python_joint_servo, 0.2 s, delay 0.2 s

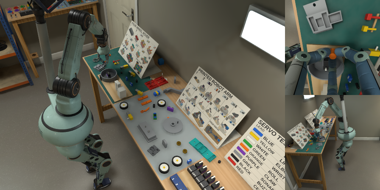R joints -45 26 105 -8 42 77, 333 350 944, 2 2 -100, 90 -44 0, 10, tips 0 -13 146, 12 7 146, -11 6 146. Torso joints 278. Base. Camera -110 -1071 2008, 34 63 -70, 88 -48 -1
arm.servo_j([-0.791, 0.460, 1.833, -0.137, 0.730, 1.340])
arm.gripper.move(0.010)
arm.move_thumb(0.000, -0.013, 0.146)
arm.move_index(0.012, 0.007, 0.146)
arm.move_middle(-0.011, 0.006, 0.146)
torso.move(0.278)
base.move(0.000, 0.000, 0.000)

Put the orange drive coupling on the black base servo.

arm.servo_j([-0.681, 0.337, 2.059, -0.139, 0.627, 1.306])
arm.gripper.move(0.000)
arm.move_thumb(0.000, -0.008, 0.143)
arm.move_index(0.005, 0.002, 0.142)
arm.move_middle(-0.004, 0.003, 0.142)
